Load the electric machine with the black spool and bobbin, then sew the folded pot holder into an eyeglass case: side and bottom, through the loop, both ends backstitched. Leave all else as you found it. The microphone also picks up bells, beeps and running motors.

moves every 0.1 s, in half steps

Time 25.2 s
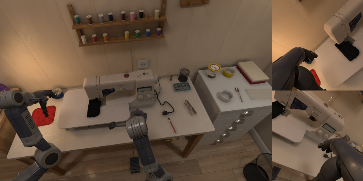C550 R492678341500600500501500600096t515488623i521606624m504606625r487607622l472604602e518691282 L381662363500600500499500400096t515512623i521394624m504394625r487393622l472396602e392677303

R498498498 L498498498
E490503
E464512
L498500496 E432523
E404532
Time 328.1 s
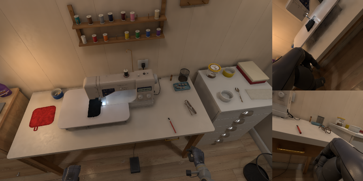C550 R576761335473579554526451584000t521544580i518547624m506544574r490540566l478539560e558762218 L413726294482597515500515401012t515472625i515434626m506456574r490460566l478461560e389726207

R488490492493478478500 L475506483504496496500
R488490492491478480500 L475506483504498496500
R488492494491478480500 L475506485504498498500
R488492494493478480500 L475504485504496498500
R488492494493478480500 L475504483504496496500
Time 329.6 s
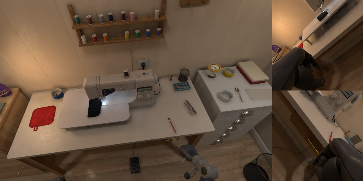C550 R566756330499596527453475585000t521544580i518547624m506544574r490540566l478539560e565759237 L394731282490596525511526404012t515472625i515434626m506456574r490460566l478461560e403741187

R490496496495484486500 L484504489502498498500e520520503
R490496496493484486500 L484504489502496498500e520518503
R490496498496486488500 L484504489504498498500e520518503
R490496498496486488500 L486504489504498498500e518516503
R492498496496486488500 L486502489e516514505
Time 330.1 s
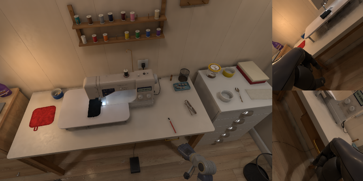C550 R563756330507597523439486578000t521544580i518547624m506544574r490540566l478539560e567757242 L390733279492596527513528405012t515472625i515434626m506456574r490460566l478461560e408746188

R492498496496488488500 L486502489502498498500e514512507
R492498496496488488500 L486504491502498498500e514512507
R492496498496488488500 L486504491502498498500e514512507
R492498498496488488500 L488502488502498498500e514510507
R490498498496488490500 L490502488502498498500e514510507
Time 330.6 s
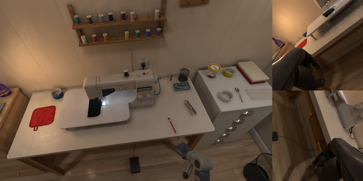C550 R561755329517596520428498569000t521544580i518547624m506544574r490540566l478539560e568756245 L385734276493596529516530406012t515472625i515434626m506456574r490460566l478461560e413749190

R492498498496488490500 L490502490502498498500e512510508
R492498498496488490500 L488504492502498498500e512510508
R490498500498490490500 L488502492e510508508
R494498500498494494500 L494500494502500500500e506504504
hold
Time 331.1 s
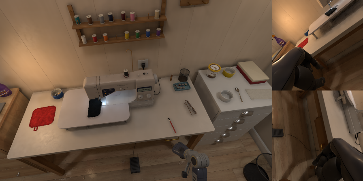C550 R559755329523595519423506563000t521544580i518547624m506544574r490540566l478539560e569754249 L383735275494595530517531406012t515472625i515434626m506456574r490460566l478461560e416751192

hold
hold
R502496498 L500496498
R502488498e502488500 L500488498e498488502
R502474500e502474500 L502476498e500476502
R500462500e500464500 L502464498e500464500
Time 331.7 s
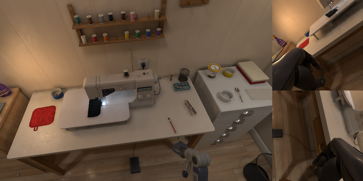C550 R559751329522596519423506563000t521544580i518547624m506544574r490540566l478539560e569751249 L383731275494595530517531406012t515472625i515434626m506456574r490460566l478461560e415749192

R500454498e500458504 L502454498e496458500
R500450498e502456506 L500448498e490454502
R500454498e502458504 L500452498e494456502
R502456498e500458502 L502456500e496458502
R502460498e500460500 L502460500e500460500
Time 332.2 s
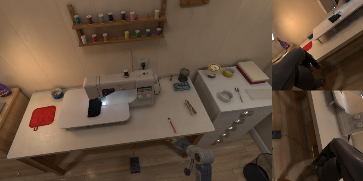C550 R559739329522596519423506563000t521544580i518547624m506544574r490540566l478539560e569740250 L383719275494595530517531407012t515472625i515434626m506456574r490460566l478461560e414737192

R500462498e500460500 L502460498e500460500
R500460498e500460500 L500460498e500460500
R502458498e500460500 L500458498e500460502
R502460500e500460500 L502458498e500460502
R502462500e500460500 L502460498e500460500
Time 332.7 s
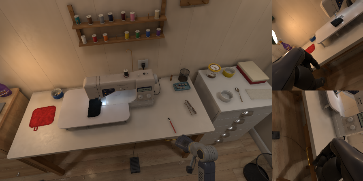C550 R559727329522596519423506563000t521544580i518547624m506544574r490540566l478539560e570728250 L383707275494595530517531407012t515472625i515434626m506456574r490460566l478461560e414726192

R500460498e500460500 L502460498e500460500
R500460498e500460500 L500460498e500460500
R502460498e500460500 L500460498e500460502
R502460498e500460500 L502460498e500460502
R502466498e498462496 L502464498e504464500
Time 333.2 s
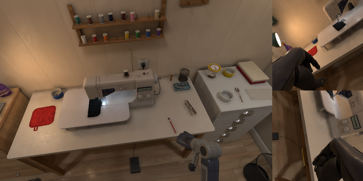C550 R559716329522596519423506563000t521544580i518547624m506544574r490540566l478539560e570717250 L383696275494595530517531407012t515472625i515434626m506456574r490460566l478461560e414715192

R500476498e498468492 L502476498e510470500
R500488498e498482494 L500488498e508484500
hold
hold
hold
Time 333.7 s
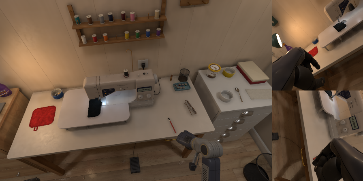C550 R559714329522596519423506563000t521544580i518547624m506544574r490540566l478539560e569713249 L382694275494595530517531407012t515472625i515434626m506456574r490460566l478461560e416711192

hold
L502498498
B502497500
B507491501
B514483503
B521475504
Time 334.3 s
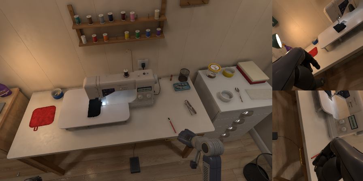C550 R561714332523595520422506563000t521544580i518547624m506544574r490540566l478539560e572713253 L385694277494595531518531407012t515472625i515434626m506456574r490460566l478461560e419711195

B526468505
B530462506
B534457507
B538453507
B540451507
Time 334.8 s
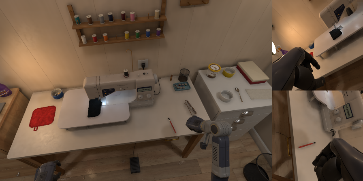C550 R576714352522596520421506561000t521544580i518547624m506544574r490540566l478539560e590713274 L401694293493595530520531407012t515472625i515434626m506456574r490460566l478461560e438711213

B541449508
B542448508
B542449508
B540451508
B537454507
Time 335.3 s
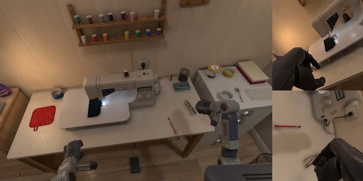C550 R598714383521596520419506558000t521544580i518547624m506544574r490540566l478539560e612713303 L425694319492595530523531408012t515472625i515434626m506456574r490460566l478461560e462711237

B534458506
B530464506
B524470505
B519476504
B513483503
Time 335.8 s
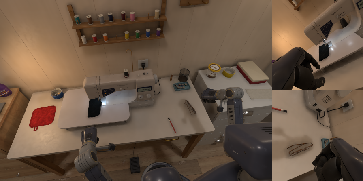C550 R611715403521596521418505557000t521544580i518547624m506544574r490540566l478539560e627713323 L439694335492595530525531408012t515472625i515434626m506456574r490460566l478461560e478711254

B507491501
B505498500
B511500501
B522499502
B533498502
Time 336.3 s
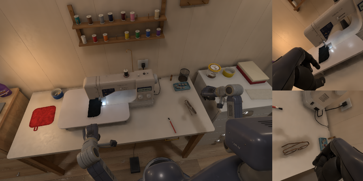C550 R610713408521595522418505556000t521544580i518547624m506544574r490540566l478539560e628713330 L439694339492595530525532409012t515472625i515434626m506456574r490460566l478461560e479711260

B543497502
B550497503
B553497503
B554496503
B552496503
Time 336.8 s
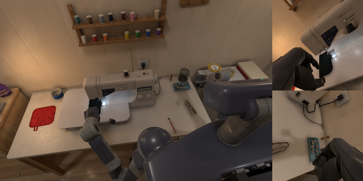C550 R606714434521596521417506556000t521544580i518547624m506544574r490540566l478539560e623713358 L435694364491595530526531408012t515472625i515434626m506456574r490460566l478461560e475711286

B547497503
B540498503
B532498502
B521499501
hold
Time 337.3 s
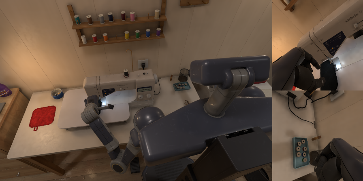C550 R601715458520596521417506555000t521544580i518547624m506544574r490540566l478539560e619713378 L431694386491595529527531409012t515472625i515434626m506456574r490460566l478461560e473711305

hold
hold
hold
hold
hold
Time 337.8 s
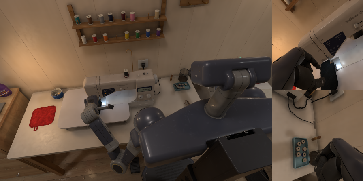C550 R601714457520596521417506555000t521544580i518547624m506544574r490540566l478539560e619713378 L431694385491595530527531409012t515472625i515434626m506456574r490460566l478461560e472711305

hold
hold
hold
hold
E501500
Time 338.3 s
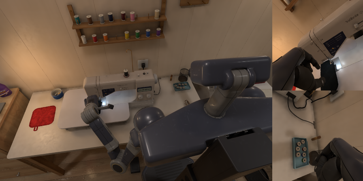C550 R601714457520596521417506555000t521544580i518547624m506544574r490540566l478539560e619713378 L431694385491595530527531409012t515472625i515434626m506456574r490460566l478461560e472711306

E512500
E528500
E537500
E530500
hold
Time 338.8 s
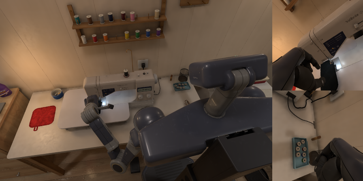C550 R601714457520596521417506555000t521544580i518547624m506544574r490540566l478539560e619713378 L431694385491595530527531409012t515472625i515434626m506456574r490460566l478461560e472711306

hold
hold
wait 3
Ri500501500
Rt500501506i499508502
Rt498494527i497526505
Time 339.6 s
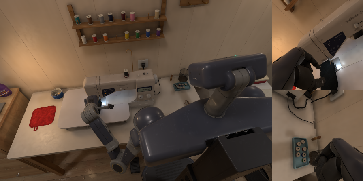C550 R601714457520596521417506555000t521544584i517550625m506544574r490540566l478539560e619713378 L431694385491595530527531409012t515472625i515434626m506456574r490460566l478461560e472711306

Rt496471542i497544503
Rt495452535i498544499
Rt496452515i500535495l501500500
hold
Rt499488498
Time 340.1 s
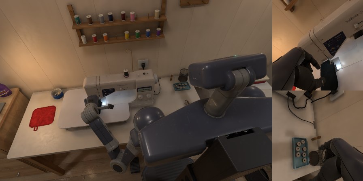C550 R601714457520596521417506555068t515490624i515603624m506544574r490540566l479539560e619713378 L431694385491595530527531409012t515472625i515434626m506456574r490460566l478461560e472711306

Rt500496499
hold
R500500498t500504501i500497501
R493508503t500511501i500488501
R484516507t500512501i500488501
R480524508t500512500i500488500
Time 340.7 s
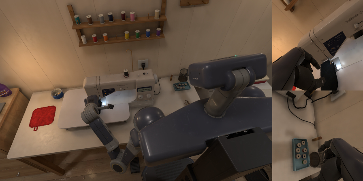C550 R598717458520596521417506555053t515500625i515592625m506544574r490540566l479539560e618713378 L431694385491595530527531409012t515472625i515434626m506456574r490460566l478461560e472711306

R479530510t500511500i500489500
R477536511t500512500i500488500
R477540513t500512500i500488500
R481544512t500511500i500488500
R485546511t500509500i500488500
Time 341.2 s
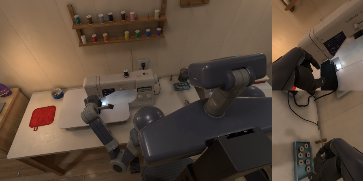C550 R592728462520596521417506555026t515518625i515573626m506544574r490540566l479539560e616715375 L431694385491595530527531409012t515472625i515434626m506456574r490460566l478461560e472711306

R490544510t500509500i500488500
R494542509t500509500i500489500
R499540506t500511500i500494500
R501536504t500502499i500496499
R501532504502500500500t501511497i502486496m500500498r500500498l500501498
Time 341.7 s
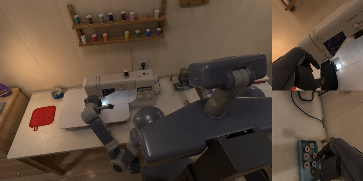C550 R591739464520596521417506555008t515529624i516560625m506544574r490540566l479539560e616716372 L431694385491595530527531409012t515472625i515434626m506456574r490460566l478461560e472711306

R500528502t500502500i500499500m499500500r500500501l501500500
R500516500t501510497i502492497m500500499r500500499l500500499
Rt499497501i499506502m500500501r500500501l500500501
Rt500502500i500499500
Rt500511497i501490496m500500498r500500498l501500498
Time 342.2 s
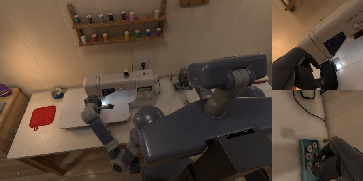C550 R590742465520595522417505555000t515535623i516555624m506544574r490540566l478539560e615717371 L431694385491595530527531409012t515472625i515434626m506456574r490460566l478461560e472711306

Rt499499501i499504501m500500501r500500501l501500500
R502502498m500500501r500500501
R500506500t500494502l500500501
R500508500
R502508500
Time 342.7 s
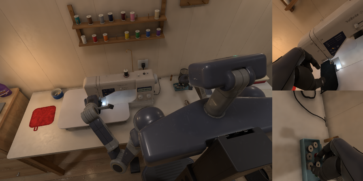C550 R590744465520595522417505555004t515533624i516560625m506544575r490540566l479539559e615717371 L431694385491595530527531409012t515472625i515434626m506456574r490460566l478461560e472711306

hold
hold
R500500498
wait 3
R502500498
R502502498
R500502498
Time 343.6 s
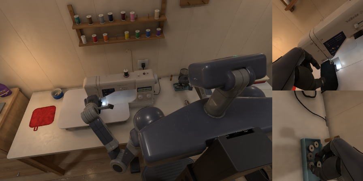C550 R590745465520595522417505555004t515533624i516560625m506544575r490540566l479539559e615717370 L431694385491595530527531409012t515472625i515434626m506456574r490460566l478461560e472711306

hold
R500502498
hold
hold
R502500498
R502502498
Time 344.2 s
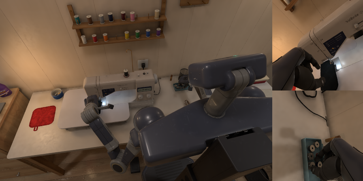C550 R590745465520595522417505555004t515533624i516560625m506544575r490540566l479539559e615717370 L431694385491595530527531409012t515472625i515434626m506456574r490460566l478461560e472711306

hold
R500502498
R500504500
R502500498
R502498498
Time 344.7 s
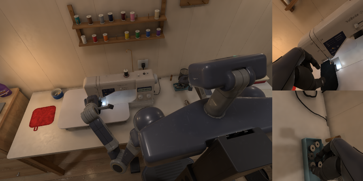C550 R590746465520595522417505555004t515533624i516560625m506544575r490540566l479539559e615717370 L431694385491595530527531409012t515472625i515434626m506456574r490460566l478461560e472711306

hold
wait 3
R502500500
R503500503
R503500505t500501500
hold
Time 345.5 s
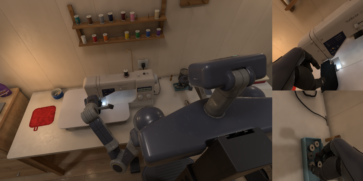C550 R591746466520595522417505555004t515533624i516560625m506544575r490540566l479539559e615717371 L431694385491595530527531409012t515472625i515434626m506456574r490460566l478461560e472711306

R503500503
R505500503
hold
R504500501t500499500
R502498500
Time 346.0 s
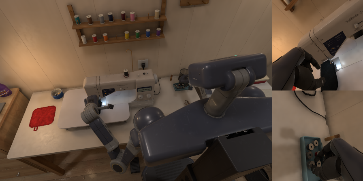C550 R591746466520595522417505555003t515534624i516560625m506544575r490540566l479539559e615716371 L431694385491595530527531409012t515472625i515434626m506456574r490460566l478461560e472711306

R502494500
R502492500
hold
R500496498
hold
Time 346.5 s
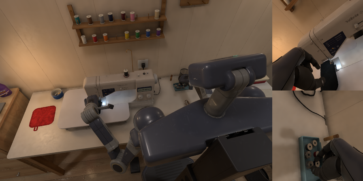C550 R591745467520595522417505555004t515533624i516560625m506544575r490540566l479539559e616716372 L431694385491595530527531409012t515472625i515434626m506456574r490460566l478461560e472711306

hold
hold
R503498497t500494500i499507500
R505498495
R507496495t500495500
R507496497500500502500i500502500
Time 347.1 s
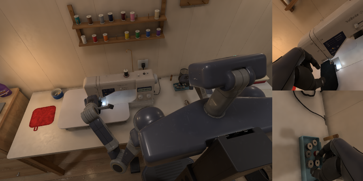C550 R592744466520596522417505555013t515528624i515566625m506544575r490540566l479539559e616716371 L431694385491595530527531409012t515472625i515434626m506456574r490460566l478461560e472711306

R507496497
hold
R503498497
hold
hold
hold
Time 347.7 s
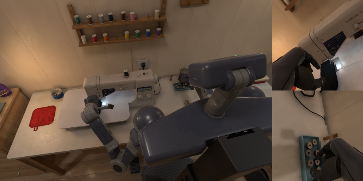C550 R593744466520596521417505555013t515527624i515566625m506544575r490540566l479539559e616716371 L431694385491595530527531409012t515472625i515434626m506456574r490460566l478461560e472711306

R500502500
R498504502
R498504502
R500504500
hold
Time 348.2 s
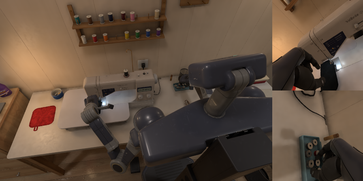C550 R592745466520596522416505555013t515527624i515566625m506544575r490540566l479539559e616716371 L431694385491595530527531409012t515472625i515434626m506456574r490460566l478461560e472711306

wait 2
R500500498
R502502498
R502504498
R500504498
R500504498
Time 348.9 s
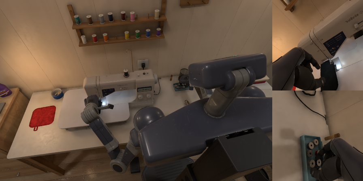C550 R592746466520596521416505555013t515527624i515566625m506544575r490540566l479539559e616717371 L431694385491595530527531409012t515472625i515434626m506456574r490460566l478461560e472711306

hold
R502502498
R502504498
R500504498
R500504500
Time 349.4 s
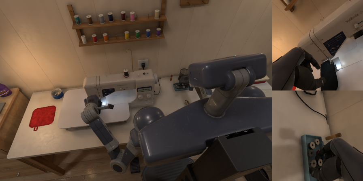C550 R592747466520596522417505555013t515527624i515566625m506544575r490540566l479539559e616717371 L431694385491595530527531409012t515472625i515434626m506456574r490460566l478461560e472711306

R502504500
R502502498
R502504498
R502506498i500501500
R502498498
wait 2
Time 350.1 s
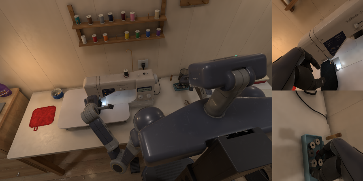C550 R592747466519596522416505555013t515527624i515566625m506544575r490540566l479539559e616717371 L431694385491595530527531409012t515472625i515434626m506456574r490460566l478461560e472711306

hold
R500500498
hold
hold
hold
R500502498
hold
R502498498
Ri499501500
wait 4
R500500498t500503500i500497500
Rt500505500i500496500
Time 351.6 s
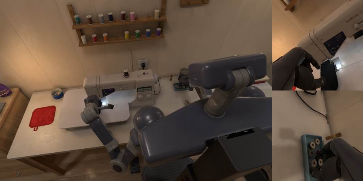C550 R592747466520596522417505555013t515528624i515566625m506544575r490540566l479539559e616717371 L431694385491595530527531409012t515472625i515434626m506456574r490460566l478461560e472711306

Rt500505500i500495500
Rt500504500i500495500
Rt500504500i500495500
Rt500504500i501495500
Rt500504500i501494500
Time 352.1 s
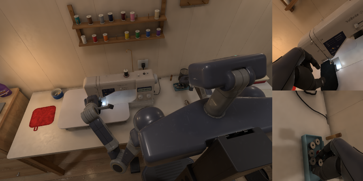C550 R592747466520596522416505555002t515535624i516560626m506544574r490540566l479539559e616717371 L431694385491595530527531409012t515472625i515434626m506456574r490460566l478461560e472711306

Rt500504500i501494500
Rt500505500i501494500
Rt500505500i501494499
R502500498t500505500
Rt500504499i501493498m500500499r500500499
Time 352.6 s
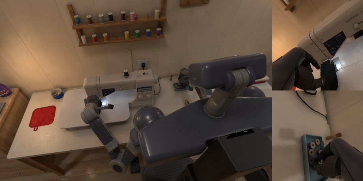C550 R592747466520596522416505555000t515540625i517553626m506544574r490540566l479539559e616717371 L431694385491595530527531409012t515472625i515434626m506456574r490460566l478461560e472711306

Rt501507497i502490497m500500497r500500497l500500498
Rt501507497l501500497
Ri501491497m500500497r500500497
Ri500493497m500500497r500500497l501501497
Rm500500497r500500497
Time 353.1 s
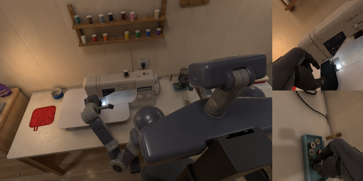C550 R592748466520596521417505555000t515540625i517550625m506544570r490540562l479539556e616717371 L431694385491595530527531409012t515472625i515434626m506456574r490460566l478461560e472711306

Rt500506499i500497499m500500497r500501498
Rt500505499i500499500m501500500r500501500l500500501
Ri500501500m500500502r500500502l500500502
Rt501506498i500498499m500500504r500500503l500499503
Rt501508498i501495499m500500502r500500502l500500501
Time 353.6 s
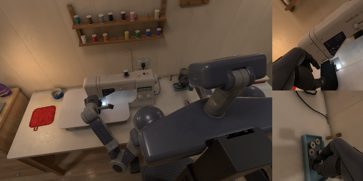C550 R592747466520596522416505555000t514539625i517550625m506544570r490541562l479540557e616717371 L431694385491595530527531409012t515472625i515434626m506456574r490460566l478461560e472711306

Rt501503499i500501500m500500502l500500501
Rt501506498i500497499r500500501l500500501
Rt501510497i501491497m500500498r500500499l500500499
R500496498i501492497r500500498
R500490498t501503499i501497499m500500499r500500499l501500499
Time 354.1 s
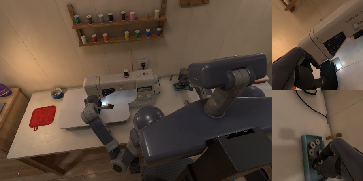C550 R592747466520596521416505555000t514541624i517552626m507544571r490541563l478540557e616717371 L431694385491595530527531409012t515472625i515434626m506456574r490460566l478461560e472711306

R502486498t501496500i500505500m500500503r500500502l500500502
R502484500t501492500i499508500m500500504r500499503l501499503
R500486498r500500502l500500502
R497492495r500500502l500500501
R493498494
